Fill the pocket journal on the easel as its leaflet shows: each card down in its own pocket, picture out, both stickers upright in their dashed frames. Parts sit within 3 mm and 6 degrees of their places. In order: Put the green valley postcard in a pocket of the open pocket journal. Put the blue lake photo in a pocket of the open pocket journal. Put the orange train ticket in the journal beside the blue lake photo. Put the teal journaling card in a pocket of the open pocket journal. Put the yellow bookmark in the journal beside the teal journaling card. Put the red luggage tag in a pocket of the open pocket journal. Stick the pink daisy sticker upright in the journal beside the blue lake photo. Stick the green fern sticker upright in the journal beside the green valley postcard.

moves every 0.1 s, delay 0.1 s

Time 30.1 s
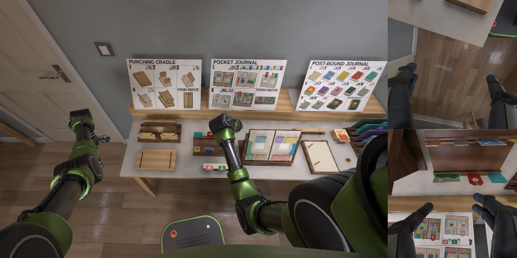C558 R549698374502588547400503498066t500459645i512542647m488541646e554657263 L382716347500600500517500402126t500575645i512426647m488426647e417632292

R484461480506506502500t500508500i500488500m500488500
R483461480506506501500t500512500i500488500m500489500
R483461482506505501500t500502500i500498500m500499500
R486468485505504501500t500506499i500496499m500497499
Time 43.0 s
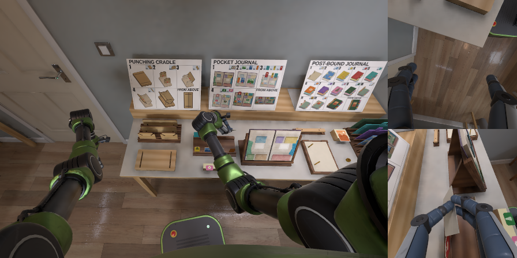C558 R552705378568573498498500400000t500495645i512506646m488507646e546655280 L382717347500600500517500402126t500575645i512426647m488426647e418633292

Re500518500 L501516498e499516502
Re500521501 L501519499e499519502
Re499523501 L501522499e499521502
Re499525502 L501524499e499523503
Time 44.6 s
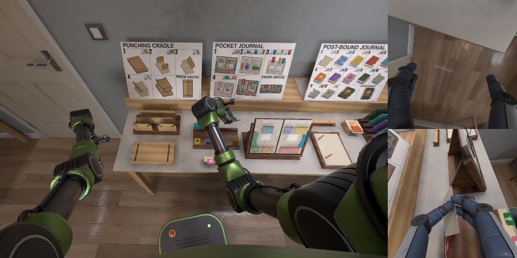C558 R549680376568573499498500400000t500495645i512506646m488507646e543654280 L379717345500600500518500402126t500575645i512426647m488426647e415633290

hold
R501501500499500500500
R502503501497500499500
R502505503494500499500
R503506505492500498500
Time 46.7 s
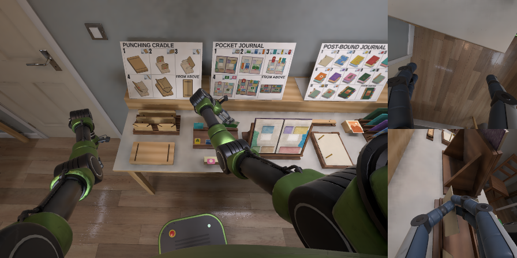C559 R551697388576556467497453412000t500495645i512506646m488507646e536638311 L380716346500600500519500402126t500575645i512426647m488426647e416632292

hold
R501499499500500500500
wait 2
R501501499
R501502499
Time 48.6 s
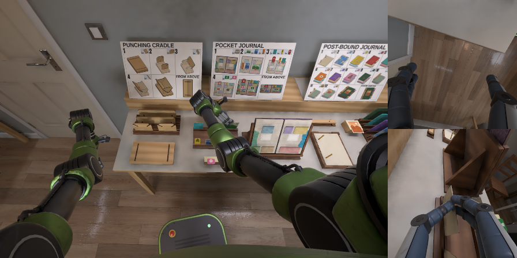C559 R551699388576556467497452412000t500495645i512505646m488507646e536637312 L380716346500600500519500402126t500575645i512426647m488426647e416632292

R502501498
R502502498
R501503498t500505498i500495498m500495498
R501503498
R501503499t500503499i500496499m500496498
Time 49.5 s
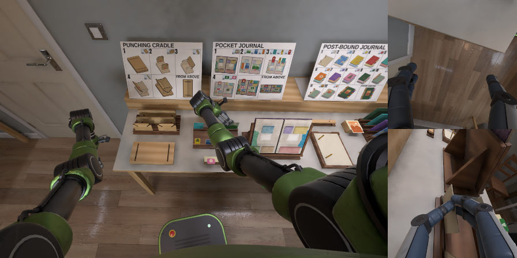C558 R551700388576556467496452412000t500495645i512506646m488507646e536637313 L380716346500600500519500402126t500575645i512426647m488426647e416632292

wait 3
R501501498
R500500498500500499500
R499499499500501497500
R498499499500501495500
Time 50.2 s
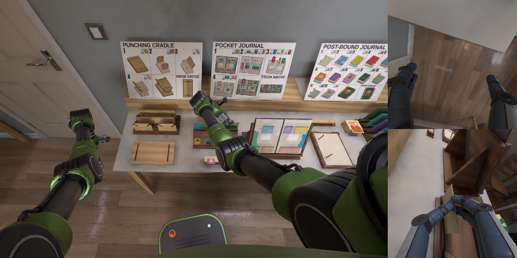C558 R551700388577555467496452412000t500495645i512506646m488507646e535637313 L380716347500600500519500402126t500575645i512426647m488426647e416632292

R497498500500501495500
R497498499500501495500t500503499i500495498m500494498
R498498499500501496500i500496498m500495498
Rt500503499m500496498
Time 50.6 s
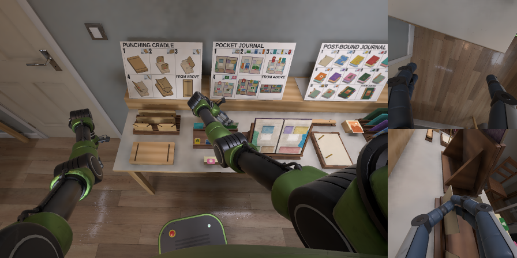C559 R550700388579550465492452412000t500495645i512505646m488506646e533634315 L380716346500600500519500402126t500575645i512426647m488426647e416632292

R501498499
hold
hold
hold
R500499499500500499500
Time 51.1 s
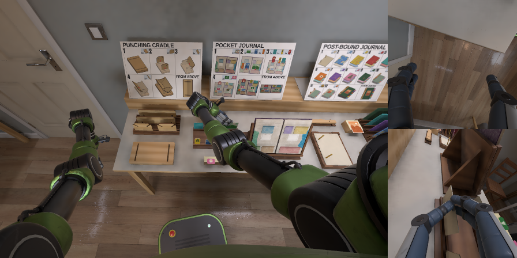C559 R549700388580549465491453412000t500494645i512505646m488506646e533633316 L380716346500600500519500402126t500575645i512426647m488426647e416632292

R500499498500500498500
R499499498
R499499498500500497500
hold
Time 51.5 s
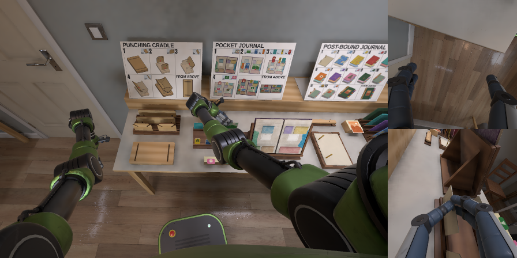C559 R549700388581547465490453412000t500494645i512505646m488506646e532632317 L380716346500600500519500402126t500575645i512426647m488426647e416632292

R500499498500500497500
R500499498
hold
hold
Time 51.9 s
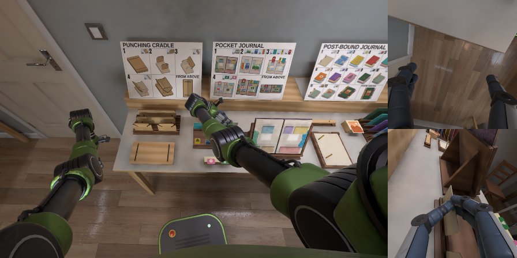C559 R549700388582545465489453413000t500494645i512505646m488506646e531630318 L380716346500600500519500402126t500575645i512426647m488426647e416632292

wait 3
R501500498
hold
R501501498
hold
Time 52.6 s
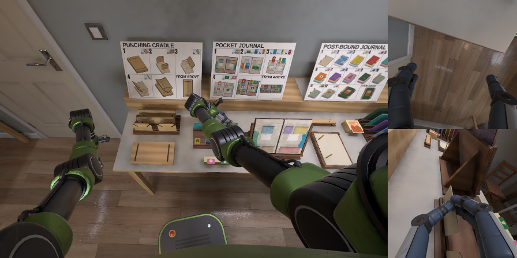C559 R549700388582545465489453413000t500494645i512505646m488506646e531630319 L380716346500600500519500402126t500575645i512426647m488426647e416632292

R501501499
R502501499
hold
Ri500497499
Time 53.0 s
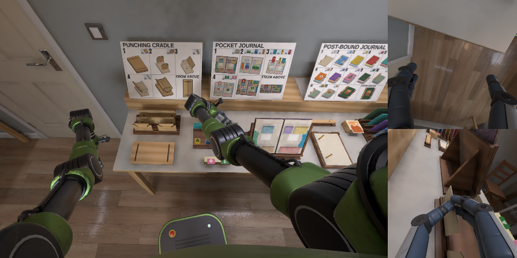C559 R549701388582545465489453413000t500494645i512505646m488506646e530629319 L380716346500600500519500402126t500575645i512426647m488426647e416632292

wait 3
Rt500504498m500494497
R501498497
Rt500505498m500494498
Ri500496498
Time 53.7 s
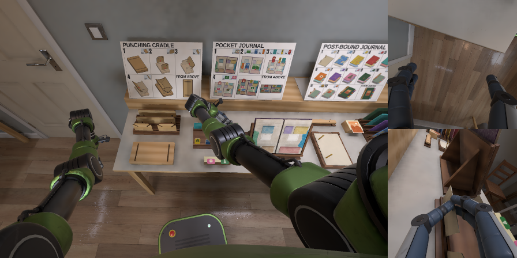C559 R549701388582545465489453413000t500495645i512505646m488506646e531630319 L380716346500600500519500402126t500575645i512426647m488426647e416632292

hold
Rm500494497
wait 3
R501500499
R501501498
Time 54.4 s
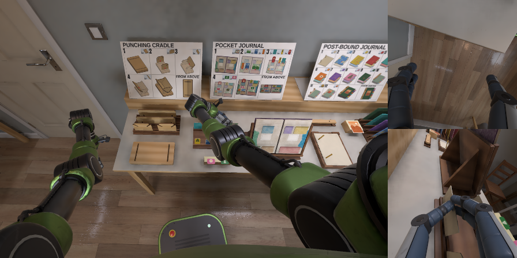C559 R549700388582545465489453413000t500495645i512505646m488506646e530630319 L380716346500600500519500402126t500575645i512426647m488426647e416632292

R501501498t500506497
hold
hold
hold
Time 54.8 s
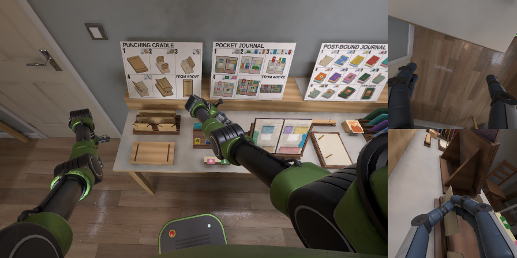C559 R549701388582545465489453413000t500495645i512505646m488506646e530629319 L380716346500600500519500402126t500575645i512426647m488426647e416632292

R501500498
hold
R501501498
R501501498
R501501498
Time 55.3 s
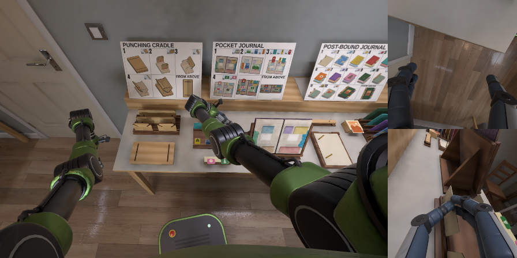C559 R549702388582545465489453413000t500495645i512505646m488506646e530629320 L380716346500600500519500402126t500575645i512426647m488426647e416632292

R501501498
R502501498
R502500498
hold
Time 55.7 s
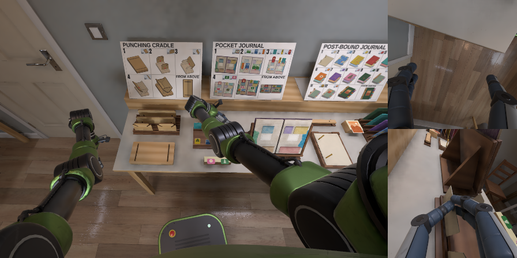C559 R549703388582545465489453413000t500495645i512505646m488506646e530628321 L380716346500600500519500402126t500575645i512426647m488426647e416632292

hold
Rt500504499i500496499m500495498
Rt500501499i500499499m500498499
Rt500499500i500501500m500501500
Rt500498500i500503500m500502500
Rt500497500i500504500m500503500
Rt500496500i500505500m500504500
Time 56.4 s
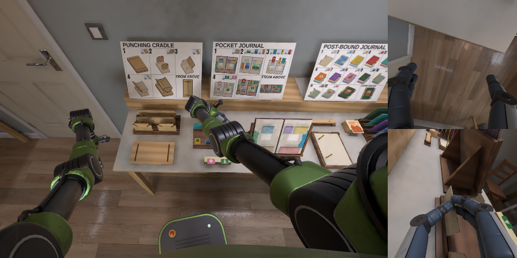C559 R549703388582545465489453413000t500492645i512508646m488509646e530628321 L380716346500600500519500402126t500575645i512426647m488426647e416632292

Rt500489500i500510500m500510500
Rm500508500
hold
Ri500503501
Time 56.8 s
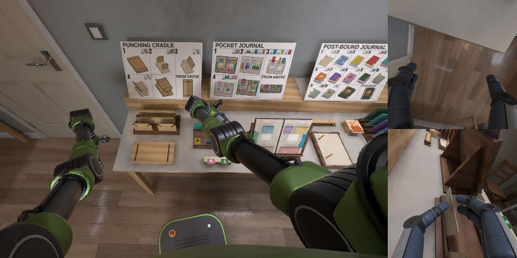C559 R549703388582545465489453413017t500482645i512516646m488517646e530628321 L380716346500600500519500402126t500575645i512426647m488426647e416632292

R501498498
R501494498t500499500
R501489498i500501500m500501500
R501483498
R501478498t500499501
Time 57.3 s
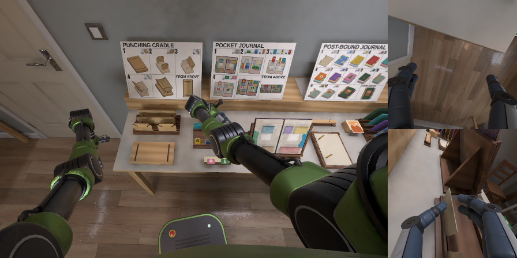C559 R549700388582545465489453412020t500481645i512518647m488518646e531630318 L380716346500600500519500402126t500575645i512426647m488426647e416632291

R501476497t500499500
R501476497
R501478498
R501482498
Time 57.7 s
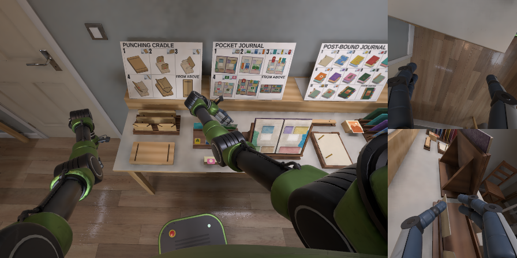C559 R549694388582546465489453412021t500480645i512518647m488518646e532635314 L380716346500600500519500402126t500575645i512426647m488426647e416632292

R501488499
hold
hold
R501498499
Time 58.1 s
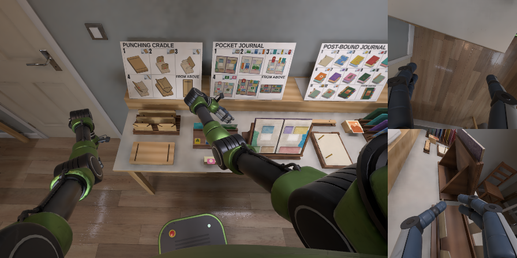C559 R549690388582545465489453413021t500480645i512518647m488518646e533636313 L380716346500600500519500402126t500575645i512426647m488426647e416632292

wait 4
R501500499
hold
hold
hold
R500500496 L501498500
R499500492502500501500 L502497501501501500500t500499500i500501500m500501500
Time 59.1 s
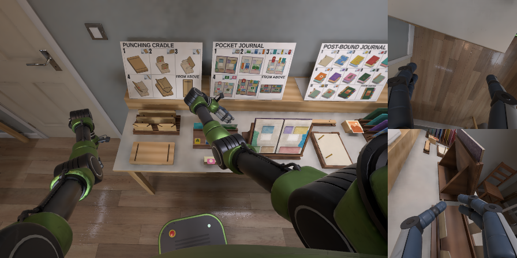C559 R548690387582545465489453412021t500480645i512518647m488518646e533635313 L380716347500600500519500402126t500575645i512426647m488426647e416632292

R499501488504499501500 L503496503503503500500t500495501i500504501m500504501
R499501484506499502500 L504496503504505500500t500497500i500503500m500503500
R499500479508499503500 L504494505505507500500t500494502i500505501m500505501
R499499473511498504500 L505493506507508500500t500498499i500502499m500502499
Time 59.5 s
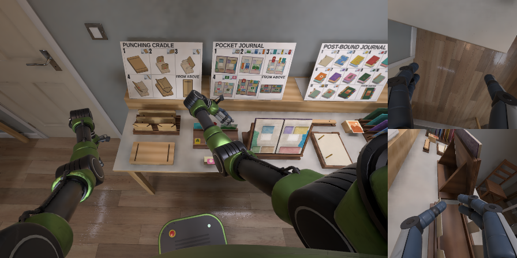C559 R548691382581550469491459409021t500480645i512518647m488518646e535641306 L381715348500600504514504401122t500570647i512431647m488431647e418634290

R499497466513498504500 L507491508508510499500t500495501i500503501m500503501
R499495461515498505500 L508490510510512499500t500488502i500509502m500509502
R501491456516498506500 L511488511510515499500t500498500i500501500m500501500
R503487453517497507500 L512486511511517499500t500495501i500505501m500505501
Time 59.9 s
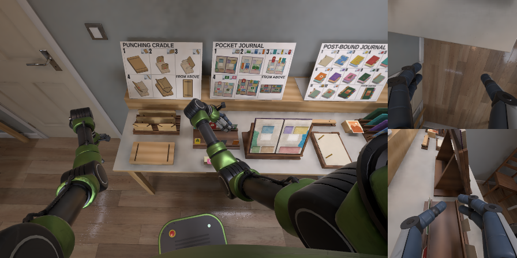C559 R547690372579558479495472404021t500480645i512518647m488518646e540651288 L382712352502599513502513401108t500562648i512436648m488436648e420638286

R508482451517497507500 L514484511511519499500t500503498i500498498m500498498
R513479451516498507500 L515482509511520500500t500500498i500505498m500505498
R519478454515499506500 L515480508511520500500i500502498m500502498
R526479459513501506500 L516480507511520501500t500494499i500505499m500505499
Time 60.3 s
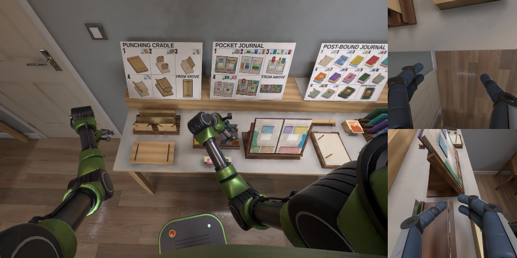C558 R551684357573568494500491400021t500480645i512518647m488518646e550657268 L387707356507597524481525405106t500563646i512440647m488440647e425643281

R535483468509506503500 L516479506511521501500t500496500i500505500m500505500
R543487476505512502500 L517478504510521502500t500492500i500506500m500506500
R550492482502516500500 L518478501509521502500t500495500i500506500m500506500
R554495486501518500500 L518477499508521503500t500492500i500506500m500506500
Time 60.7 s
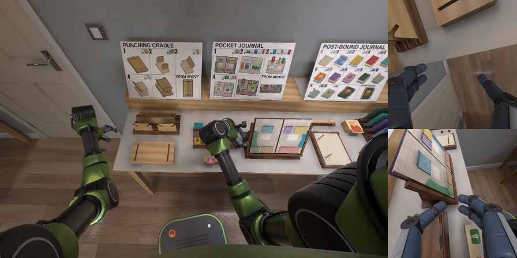C558 R564677345570571490487499401021t500480645i512518647m488518646e554656254 L392697355513593534456536418091t500555646i512447646m488447646e427645273

R557497486500519499500 L519477498508521503500t500495500i500506500m500506500
R558497486500519499500 L520477497507521503500t500495500i500506500m500506500
R559498484500518499500 L521479496505522503500t500495500i500506500m500506500
R559499482501518499500 L521481496503522503500t500495500i500506500m500506500
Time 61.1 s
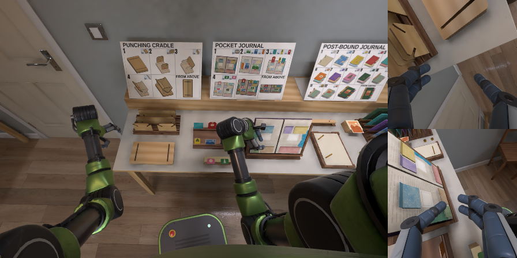C558 R582678344567571478469499405021t500480645i512518647m488518646e555658257 L398693358517591537439539431079t500549646i512453646m488453646e432650271

R558500480501518499500 L522484497502523502500t500495500i500506500m500506500
R556500477501518499500 L522485498501523502500t500495500i500506500m500506500
R554499475501518499500 L522486498501523503500t500495500
R552499472501518499500 L521486497500523503500t500495500i500504500m500504500
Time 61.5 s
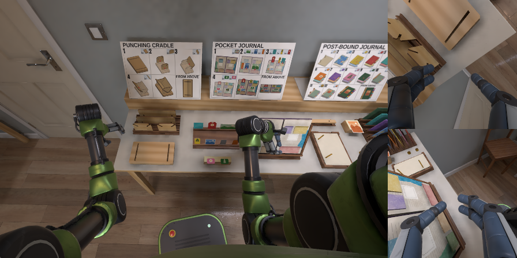C558 R600678338561571465450500413021t500480645i512518647m488518646e555658257 L406688357524591533422538450066t500543646i512459646m488459646e435651269

R550498468501518499500 L520486495500522504500t500486498i500511499m500511499
R548498464501518499500 L519485494500522504500t500495500i500505500m500505500
R546498461500518499500 L519485494500522504500t500497500i500503500m500503500
R545499459500518499500 L518485493500523504500t500492499i500507500m500507500
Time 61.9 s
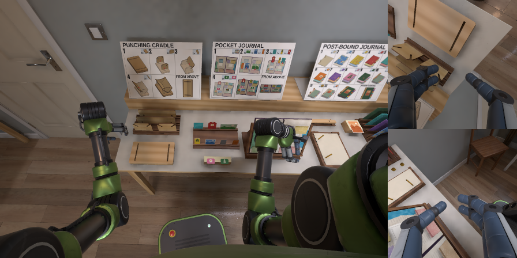C558 R616678327553571454434501425021t500480645i512518647m488518646e555658257 L412683356527593526411534471052t500535645i512466646m488466646e437652267

R543499458500518499500 L518486492499523505500t500498500i500501500m500501500
R541500457500518499500 L516487491499522505500t500491498i500507499m500507499
R539499455500517499500 L515487491499522506500t500499500i500501500m500501500
R537499453500517499500 L513487490499522506500t500492499i500506500m500506500
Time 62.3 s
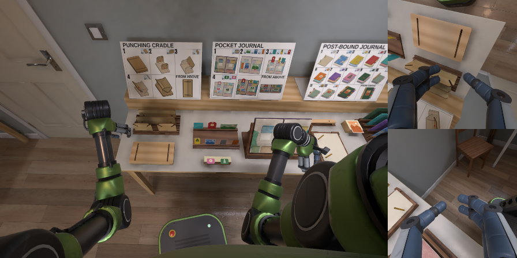C558 R630678313543571444420502440021t500480645i512518647m488518646e555658258 L418679353527595518404529495039t500527644i512471646m488471646e439653266

R533498451500517499500 L512486489499522507500t500501501i500500501m500500501
R530497450500518499500 L512486488499522507500t500493499i500506499m500506499
R527498450500518499500 L511486489499521507500t500500502i500502501m500502501
R524499451500517498500 L510487490499521507500t500496500i500504500m500504500
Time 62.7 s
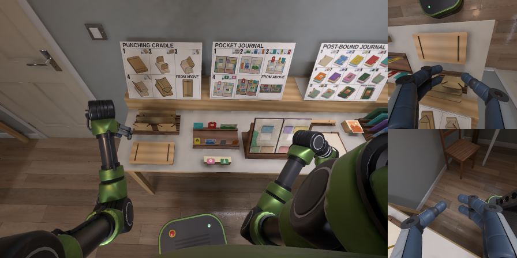C558 R641677295530571436408502460021t500480645i512518647m488518646e555658258 L422674349522597509404520521031t500523645i512475646m488475646e441653264

R521499452500516498500 L509487490499519507500t500488497i500510498m500510498
R518499455500514499500 L508488490499518507500t500499500i500501500m500501500
R515499458500512499500 L507489491499515506500t500496499i500504499m500504499
R512500463500511499500 L505491493499513505500t500505502i500499501m500499501
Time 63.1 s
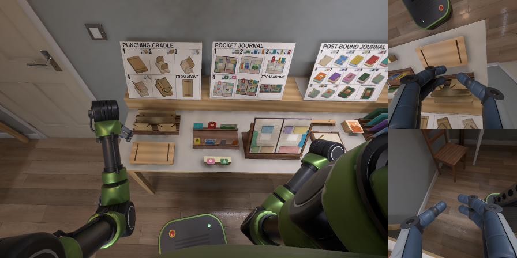C558 R647677282521571433404503473021t500480645i512518647m488518646e556658258 L424671347517598505408514538022t500518644i512480646m488480646e442654262

R509500469500509499500 L504492494499510504500t500500501
R506500475500507500500 L503494495499508503500t500496499i500503500m500503500
R505499480500505500500 L502495495500506502500t500502501i500500501m500500501
R503499484 L501496496500504502500
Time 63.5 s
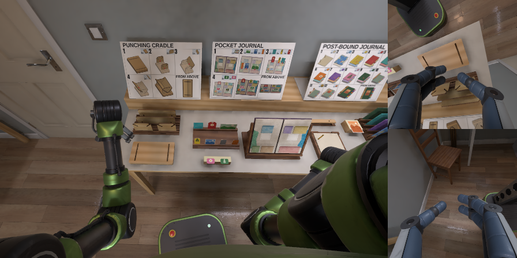C558 R648676270515571431402504482021t500480645i512518647m488518646e554656255 L424667342513599502412511547019t500517644i512481646m488481646e442652258

R502499489
hold
hold
hold
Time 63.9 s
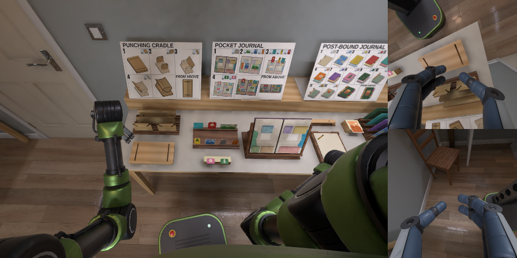C558 R648676267514571431401504484021t500480645i512518647m488518646e554656254 L424667342512599502413510549024t500521646i512480647m488480647e442653258

hold
hold
hold
R499500499 L499499498
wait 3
B501499499
B505493490
B512482473
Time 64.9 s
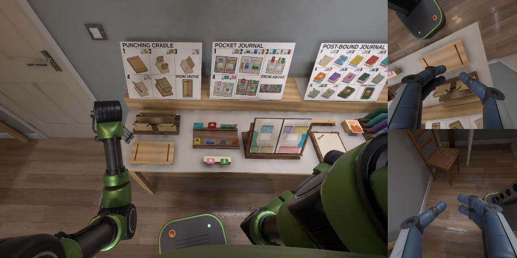C558 R649676267514571431401504484021t500480645i512518647m488518646e555656255 L425666342512599502413510549024t500521646i512480647m488480647e443653259

B519469456
B524460444
R506504503 B526457440
L504499501 B525460443
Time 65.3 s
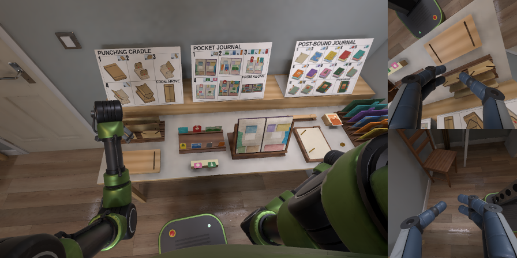C557 R656675266509571430400504491021t500480645i512518647m488518646e564655261 L438665357513599501417510555024t500521646i512480647m488480647e452651275

B520468454
B512480470
hold
hold
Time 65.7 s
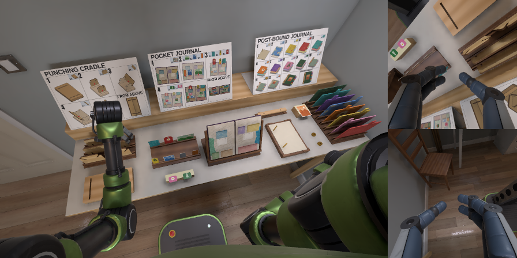C559 R651676265513571430401503485021t500480645i512518647m488518646e555655253 L429666343511599501414509550024t500521646i512480647m488480647e444652258

hold
hold
hold
hold
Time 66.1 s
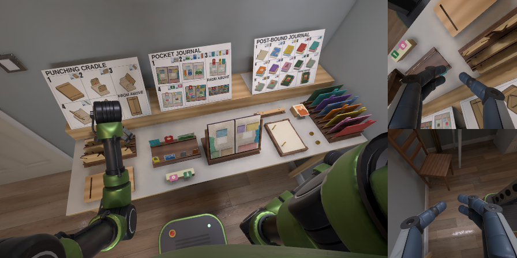C559 R647677264515571431402504483021t500480645i512518647m488518646e553658251 L422668337512599502413510548024t500521646i512480647m488480647e441654254

L502499500500501500500
L499499497
hold
hold
